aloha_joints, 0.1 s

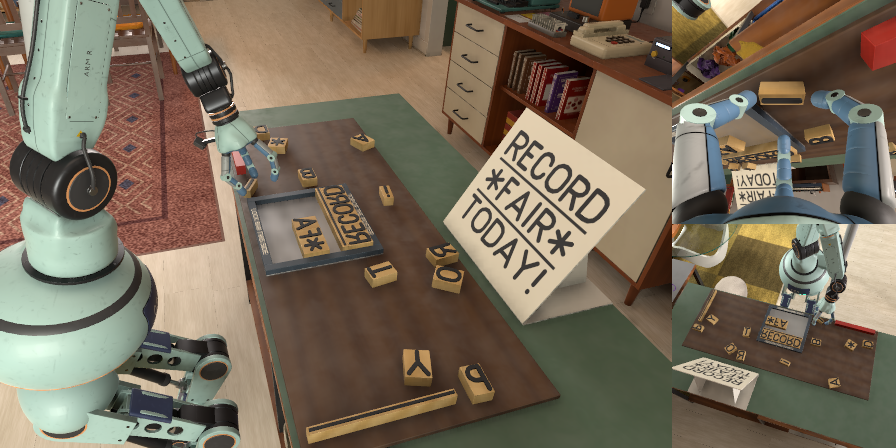R joints -43 6 137 -53 33 56, 289 175 844, 30 -16 -94, 82 54 17, 70, tips 0 -43 146, 37 22 146, -37 21 147. Torso joints 165. Base. Camera 192 -799 1435, 23 77 -60, 96 -28 0
[-0.746, 0.103, 2.387, -0.931, 0.583, 0.981, 0.49, 0.000, -0.043, 0.146, 0.037, 0.022, 0.146, -0.037, 0.021, 0.147, 0.165, 0.000, 0.000, 0.000]

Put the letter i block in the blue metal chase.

[-0.743, 0.119, 2.390, -0.959, 0.569, 1.010, 0.37, 0.000, -0.031, 0.146, 0.027, 0.016, 0.146, -0.027, 0.015, 0.147, 0.165, 0.000, 0.000, 0.000]
